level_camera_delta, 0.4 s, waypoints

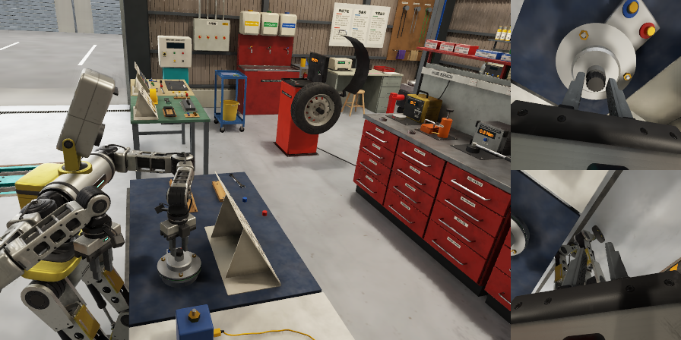R -358 654 758, 0 100 0, -39 0 -92, 29. L -213 775 1021, 0 100 0, 71 0 70, 34. Base. Camera 886, 3 41 91, 100 -6 0

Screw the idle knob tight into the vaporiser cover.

L501501499501412499500 B500500500
